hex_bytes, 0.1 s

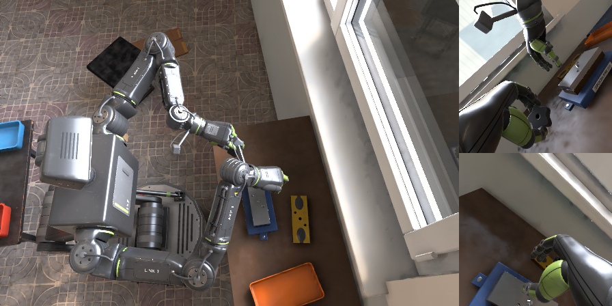R 53 1044 341, -1 100 1, 99 1 15, 48, tips 15 15 125, 24 77 126, 6 78 126, -10 40 66, -22 39 59. L -60 1061 472, 48 87 -7, -82 48 32, 36, tips 15 -21 124, 24 -75 126, 6 -69 125, -10 -43 56, -22 -42 51. Base. Camera 1158, -6 92 39, 100 7 0

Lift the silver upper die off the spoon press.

7C97C680980080080052880080080080080080080080D7FA8008008008008008007FC800809800800800C97800800800800800800800800800800800800800800800800800800
